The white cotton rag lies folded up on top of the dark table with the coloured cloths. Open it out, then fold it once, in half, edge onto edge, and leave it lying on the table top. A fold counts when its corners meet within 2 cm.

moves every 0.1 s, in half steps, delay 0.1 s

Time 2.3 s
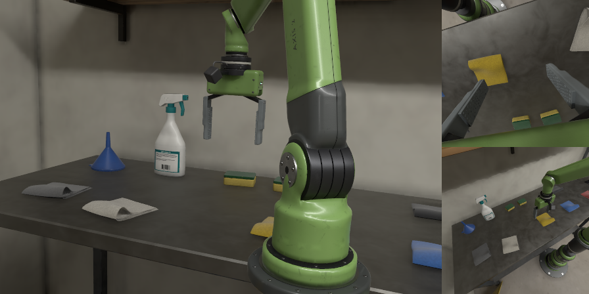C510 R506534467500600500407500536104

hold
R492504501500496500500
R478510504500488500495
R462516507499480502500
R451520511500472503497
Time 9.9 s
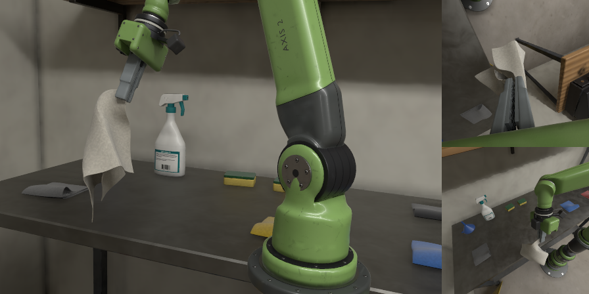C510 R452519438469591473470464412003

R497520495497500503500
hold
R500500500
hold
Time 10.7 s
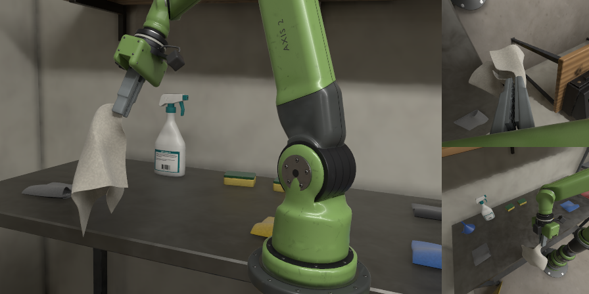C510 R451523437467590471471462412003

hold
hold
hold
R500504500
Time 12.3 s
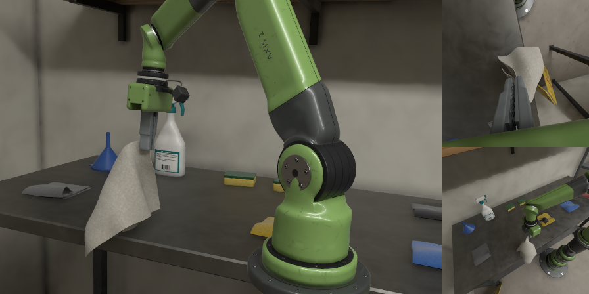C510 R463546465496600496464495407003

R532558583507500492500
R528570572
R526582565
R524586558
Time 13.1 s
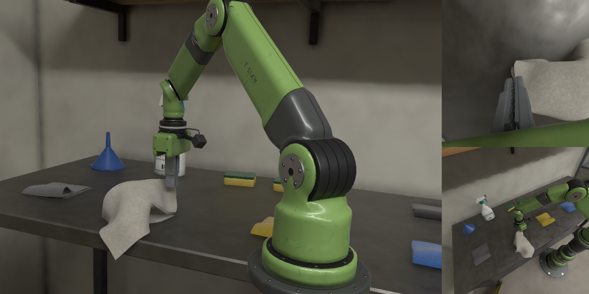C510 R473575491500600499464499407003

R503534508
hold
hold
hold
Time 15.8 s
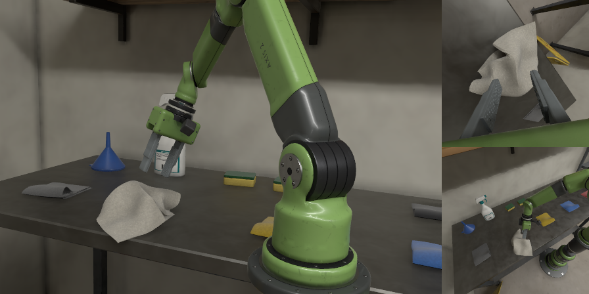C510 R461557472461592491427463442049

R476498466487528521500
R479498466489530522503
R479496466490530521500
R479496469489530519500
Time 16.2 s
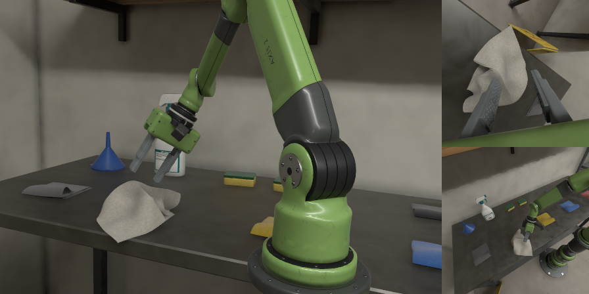C510 R457557466446584494424448461052

R478496470489528519500
R479496469487528521500
R478496468489530522500
R479496469490530521504
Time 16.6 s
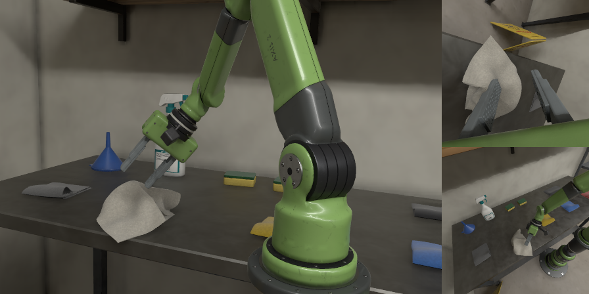C510 R453556459435576499426436481052

R481496470489530519500
R482496472487530521505
R482502469489528519500
R482514466491524516500
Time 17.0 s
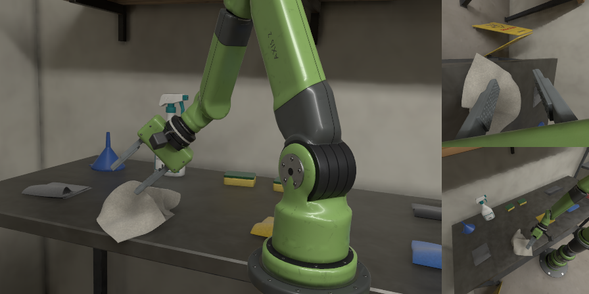C510 R449556453425566508434425501057

R481540457494516510500
R479562448
R479568448
R483556459
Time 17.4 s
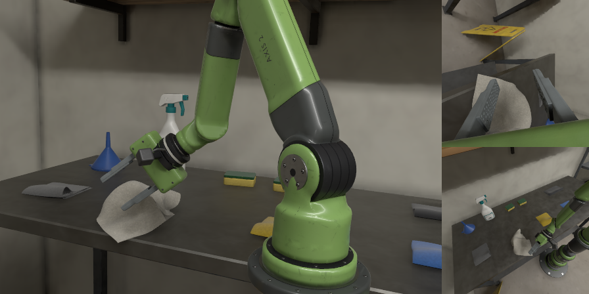C510 R445564444423562513439422510057

R491534477
hold
hold
hold
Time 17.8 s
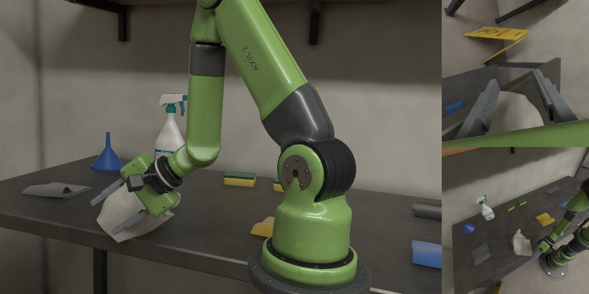C510 R443570440423562513439421510057

R496522499500498500500
R490544496500494500500
R488560495499492502500
R490558496
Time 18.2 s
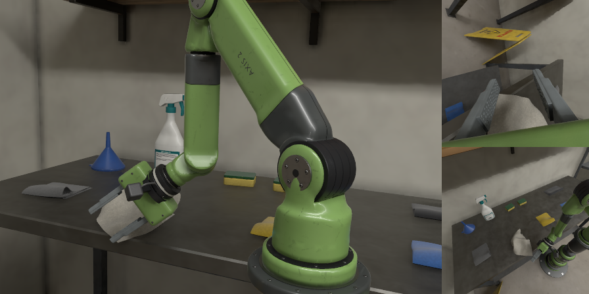C510 R442577439422562510439421508057

R494546516500508500500
R497530537500520500500
R498516548500524500500
R502510544500522500488
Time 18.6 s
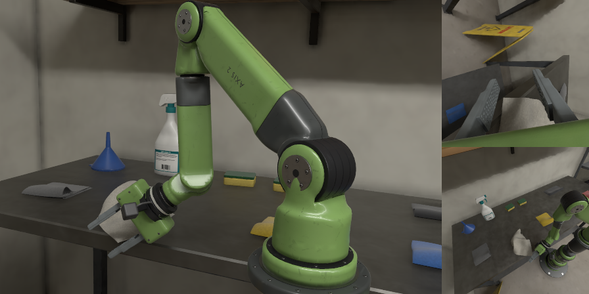C510 R441584444423561516440421513057

R503504527501514498500
R505500512500506500477
R505496504500502500500
R506496500500500500474
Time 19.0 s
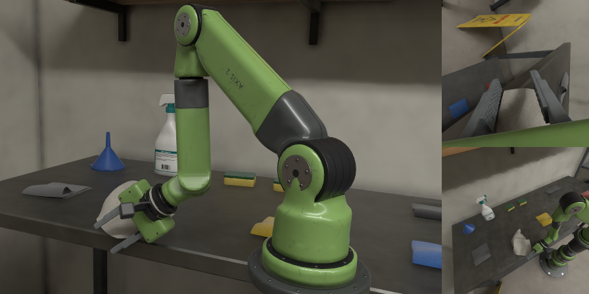C510 R441585449424561522441421518043

R506496500
R506498500500500500487
R504500501
R506500502500500500484
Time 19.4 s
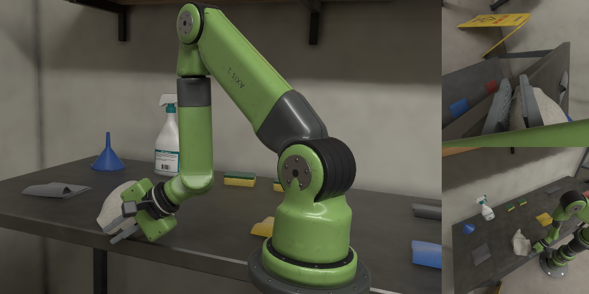C510 R443584449424561523441421518011

R506500502
R506498500
hold
R501496498
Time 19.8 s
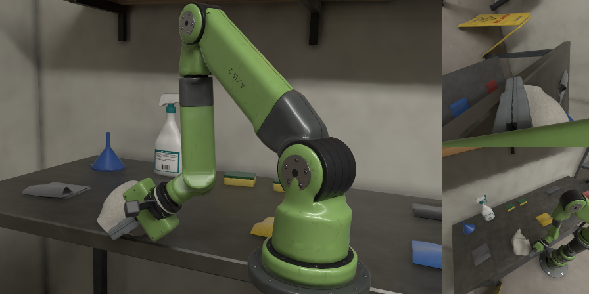C510 R444584449424561522441421518000

R501486498496504502500
R500470497489510504500
R500454497480514504500
R501444496475516507500
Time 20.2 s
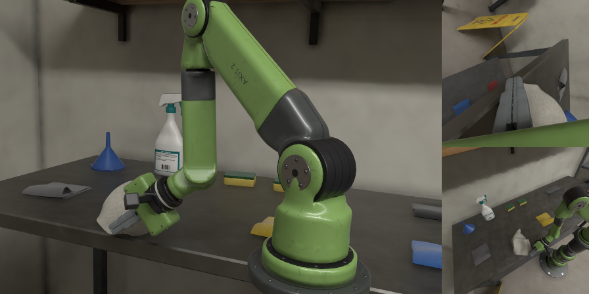C510 R444579448424562522444422526000

R502434494472518508500
R502432494471520509500
R501428496471520509500
R501428496469520508500
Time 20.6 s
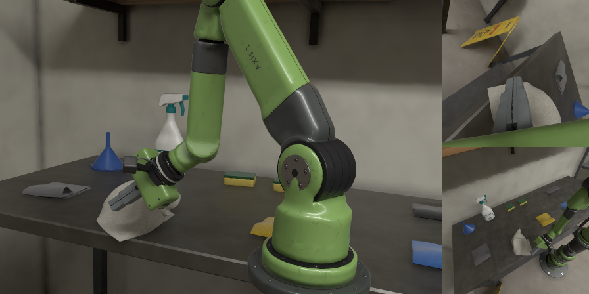C510 R444565447424561520453426548000

R501430496469520508500
R501434496470522511500
R500442494470520511500
R499444492470520511500
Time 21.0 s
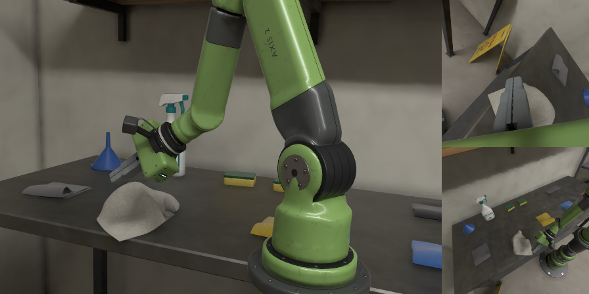C510 R444552446423561518466436569000

R498446490471520512500
R498446490471522512500
R496446489471522512500
R498446490470522511500
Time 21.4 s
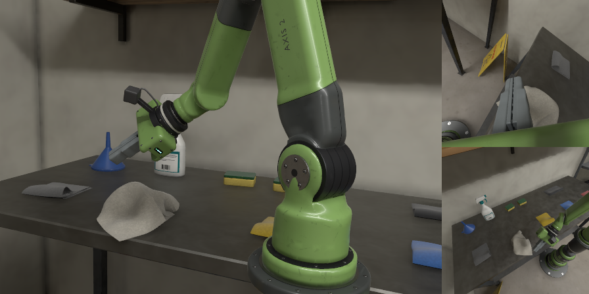C510 R444541444421558518481449584000

R498446490470520511500
R498446490471520512500
R498446490471520512500
R498446493471522512500
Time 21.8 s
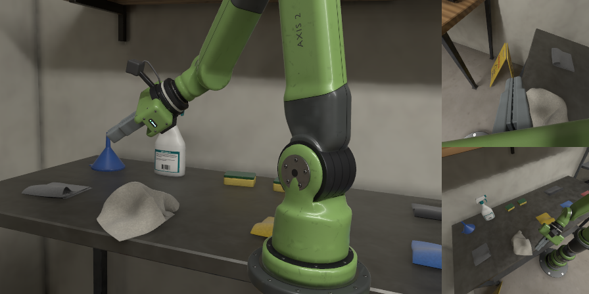C510 R444530442419556518497466594000

R498444493470522511500
R499444492470520511500
R501446490470520511500
R501446490471522512500
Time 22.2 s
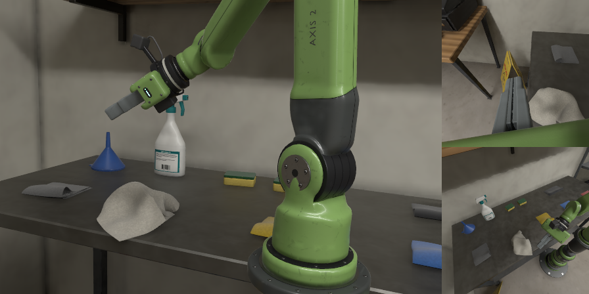C510 R444519441417553518513486598000

R498446487471522512500
R496450486471518512500
R490466475474508515500
R485484463477498517500
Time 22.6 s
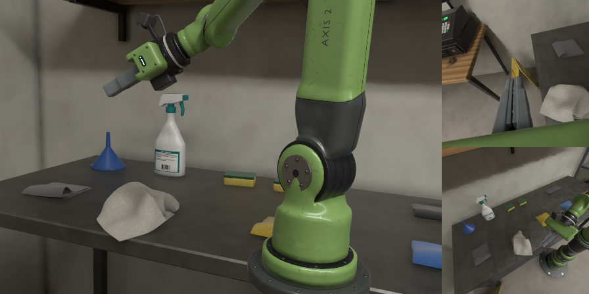C510 R443510437415550518525507597000

R481500455481488518500
R484506457487486518500
R489506472492490512500
hold
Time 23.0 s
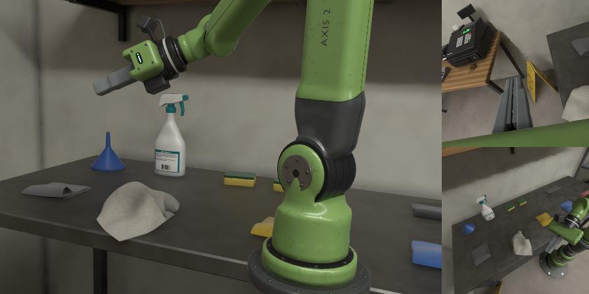C510 R440510430409541507516519597000

hold
R500500500
hold
R500506500504498498514
R500514503510496498506
R500526506517492496508
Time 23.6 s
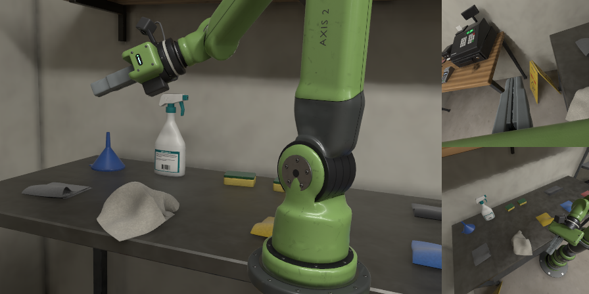C510 R440511429409542507515517597003

R501536508524488494500
R499544510529486494500
R500548513532484493504
R500550513533484492509
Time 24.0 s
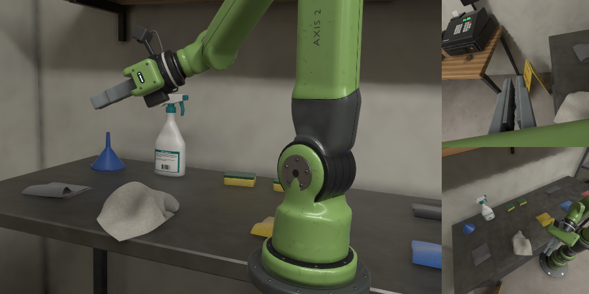C510 R440518431410544506507500600008

R501548511533484492500
R499548510532484491504
R501550511532484491500
R501552511533484492505
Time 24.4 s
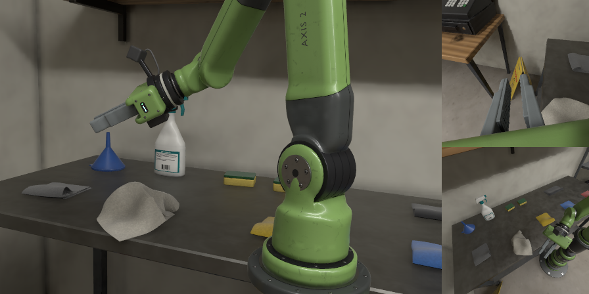C510 R440528433412547507495478597019

R501552511533482492500
R501550511535482490504
R500548513535484490500
R501550511533484492504
